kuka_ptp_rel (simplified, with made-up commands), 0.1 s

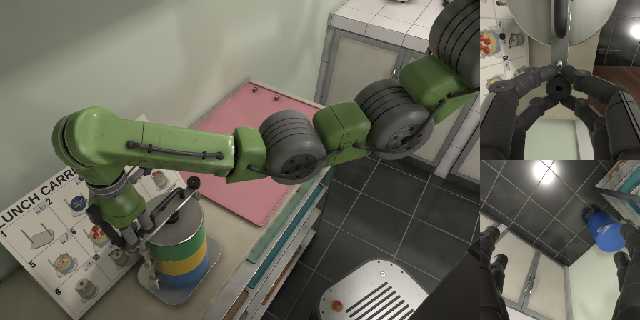R joints 32 -26 81 55 125 142 28, 409 -397 201, 0 0 -100, 42 91 0, 126, tips 18 -74 147, 18 74 147, -18 74 147, -18 -74 147. L joints 70 40 27 44 123 145 77, 277 739 265, 0 0 -100, -91 -42 0, 3, tips 18 8 146, 18 -11 146, -18 -8 146, -18 8 146. Torso joints 835. Base. Camera -148 760 859, 59 -37 -72, -53 -85 0

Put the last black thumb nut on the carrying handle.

R: PTP_REL {A1 -0.03, A2 -0.09, A3 0.06, A4 0.06, A5 -0.03, A6 0.02, A7 0.01}
L: PTP_REL {A1 -0.27, A2 -0.97, A3 0.66, A4 0.54, A5 -0.42, A6 0.55, A7 -0.16}
L: GRIP(2.5)
L: SET_index({index_x 0.0, index_y -1.1, index_z -0.9})
L: SET_ring({ring_x 0.0, ring_y 1.0, ring_z 0.1})
